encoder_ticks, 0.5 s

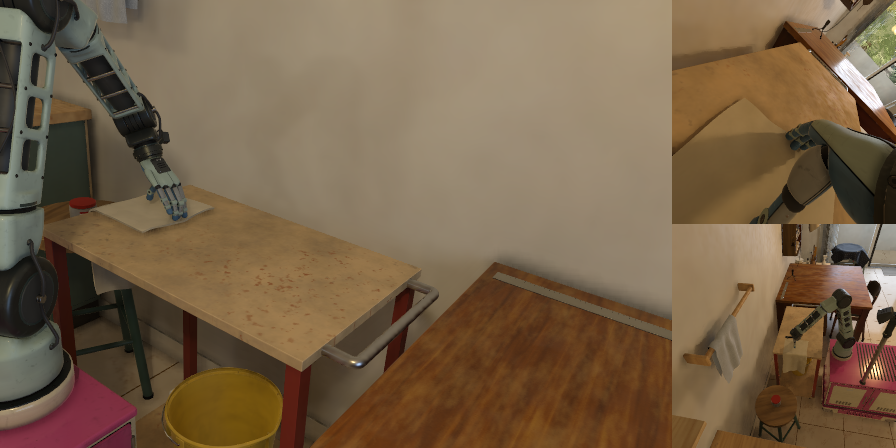R joints -27 12 -1 121 -31 64 133, 697 50 817, 1 11 -99, 1 -99 -11, 81, tips 12 -16 100, 18 94 101, 3 86 103, -10 96 99, -24 93 82. Camera -99 -902 1304, 79 48 -38, 55 -83 10
1745,2184,2037,3424,1700,2780,3564,81,12,-16,100,18,94,101,3,86,103,-10,96,99,-24,93,82

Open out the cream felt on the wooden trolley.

1799,2155,2000,3466,1676,2728,3502,81,12,-16,100,19,94,101,4,101,101,-10,95,99,-24,93,82
